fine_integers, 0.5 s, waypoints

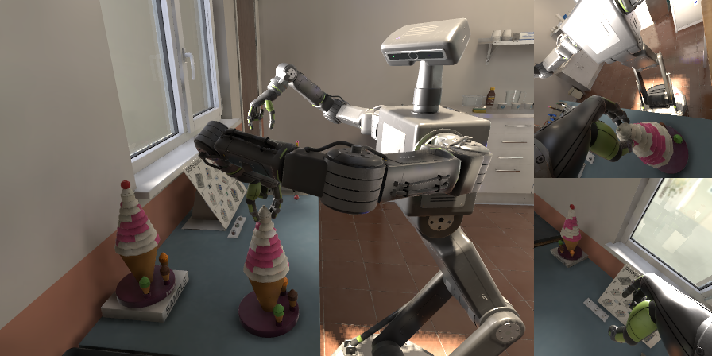R 474 -345 415, 0 18 -98, 100 10 1, 38, tips 16 10 124, 15 83 125, 6 43 74, -10 40 66, -22 39 60. L 453 171 303, 0 -1 -100, 82 57 0, 25, tips 15 -26 124, 24 -66 125, 6 -66 125, -10 -43 56, -22 -42 51. Base. Camera 423 848 648, 3 -94 -35, -100 -2 -4
47357,-34460,41463,-20204,-22305,-1996,3766,1562,1033,12430,1504,8262,12528,646,4336,7378,-1003,3988,6583,-2156,3923,5964,45338,17059,30299,14487,27799,-69,2528,1507,-2561,12417,2390,-6561,12538,622,-6617,12509,-1049,-4265,5590,-2220,-4174,5069,0,0,0

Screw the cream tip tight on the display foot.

47393,-34508,41423,-20210,-22301,-1988,3813,1558,1042,12431,1508,8258,12531,648,4370,7353,-1005,3984,6534,-2120,3940,5911,45415,17044,30310,12312,28876,-39,3485,1507,-2029,12433,2392,-7226,12543,626,-7286,12522,-1023,-4251,5614,-2184,-4172,5055,8,-7,-4
